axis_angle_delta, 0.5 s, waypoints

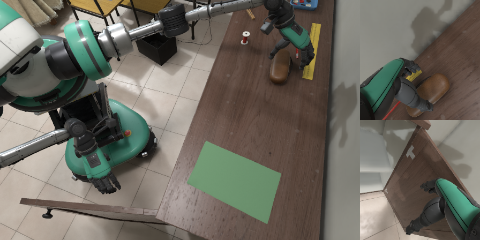R 464 91 702, 0 0 -100, 100 0 0, 96, tips 15 -12 123, 21 106 124, 4 106 125, -13 107 122, -28 104 102. L 430 804 868, 1 1 -100, -82 -58 -1, 90, tips 15 6 124, 21 -99 125, 4 -99 125, -13 -100 121, -27 -96 106. Camera 780 285 1454, -46 14 -88, 42 90 -8

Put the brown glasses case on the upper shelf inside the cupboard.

right position: 0.0 0.0 -0.1
left position: -1.5 0.7 -0.1; rotation: -0.04 0.71 0.70 0.6; gripper: 9.0; thumb: 0.0 0.0 0.0; index: 0.0 0.0 0.0; middle: 0.0 0.0 0.0; ring: 0.0 0.0 0.0; little: -0.1 -0.3 -0.2
